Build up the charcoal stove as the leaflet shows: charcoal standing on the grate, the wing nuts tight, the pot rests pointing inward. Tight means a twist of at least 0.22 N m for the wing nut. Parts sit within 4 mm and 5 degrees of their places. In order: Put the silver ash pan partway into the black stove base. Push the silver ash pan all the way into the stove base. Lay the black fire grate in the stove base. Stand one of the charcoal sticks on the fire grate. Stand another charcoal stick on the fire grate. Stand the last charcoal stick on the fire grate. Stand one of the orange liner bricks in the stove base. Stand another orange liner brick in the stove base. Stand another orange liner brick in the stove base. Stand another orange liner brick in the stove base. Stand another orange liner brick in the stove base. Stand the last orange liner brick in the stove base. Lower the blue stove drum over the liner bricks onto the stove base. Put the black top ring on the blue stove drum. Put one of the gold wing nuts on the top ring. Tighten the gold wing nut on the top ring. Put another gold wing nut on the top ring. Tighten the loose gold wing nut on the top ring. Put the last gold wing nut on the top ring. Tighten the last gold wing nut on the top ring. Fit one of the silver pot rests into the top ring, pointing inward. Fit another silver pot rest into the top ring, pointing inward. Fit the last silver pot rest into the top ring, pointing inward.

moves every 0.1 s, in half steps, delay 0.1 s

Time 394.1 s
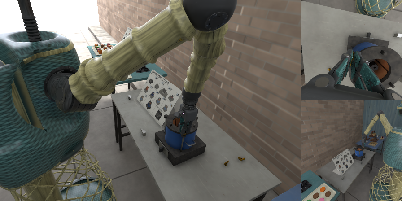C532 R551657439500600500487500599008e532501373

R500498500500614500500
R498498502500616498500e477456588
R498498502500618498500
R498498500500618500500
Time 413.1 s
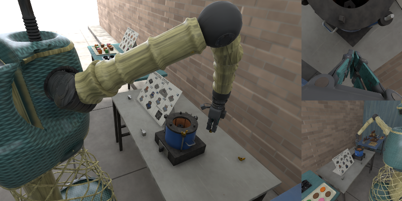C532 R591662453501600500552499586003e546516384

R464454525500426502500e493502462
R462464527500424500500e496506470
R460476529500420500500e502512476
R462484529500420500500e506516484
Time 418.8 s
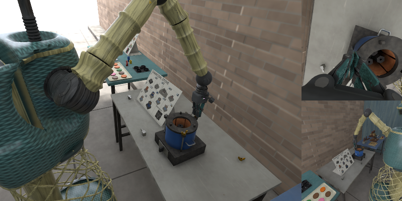C532 R575657477500600500408500461003e506501471

R498500504502588500500
R498500504500538500500
hold
R498500504
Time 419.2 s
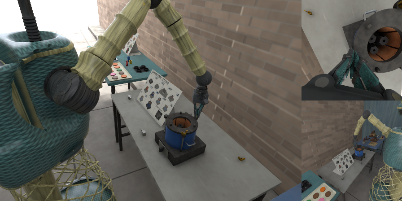C532 R575657477501600500401501511003e499506482

R498500504502498500540
R498498504502466500540
R500496500500418500540
R500496496500390500524
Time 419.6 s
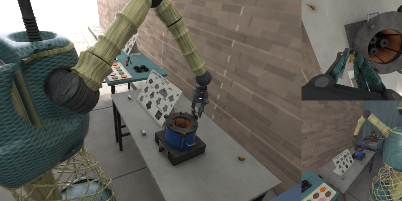C532 R574657478501600500400501493037e500504480

R500498496500382502500
R500498500500382500500
R498500502500382500500
R498500502500382500500
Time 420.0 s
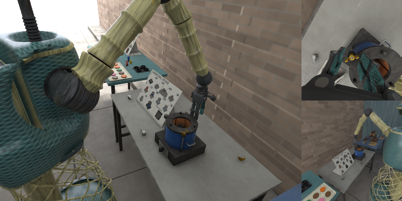C532 R575657478500600501453501412048e512498460

R500500500500384500500
R500498500500384498500
R498498500500384498500
R498500500498384500500
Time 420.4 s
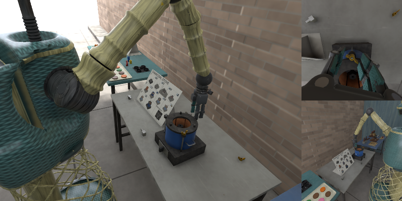C532 R575657478501600501528501404048e519496449

R500500500498384500500
R500500500500382500500
R498500500500382500500
R498500500500384500500e543520421
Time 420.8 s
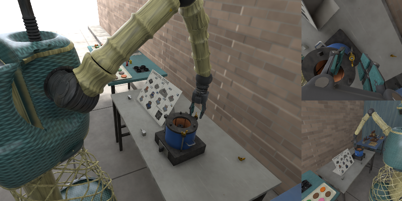C532 R575657478500600500593500463048e527497434

R498498500500384500500
R500498500500384500500
R500500500500384500500
R500500500500382500500
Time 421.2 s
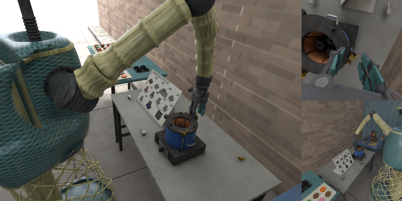C532 R574657478500600500587500549048e536502417

R500500500500384498500
R500500500500386498500
R498500502500388500500
R498500502500388500500e531550434
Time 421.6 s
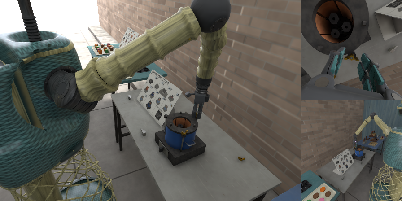C532 R574657478501600500507500600048e545513398

R498500500500388500500
R498500498500390500500
R498500500500392500500
R498498502500406500462e516538466
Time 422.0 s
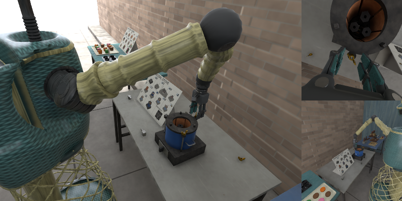C532 R574657477500600500437500578048e549521389

R500498502500448500500
R500500500
hold
hold
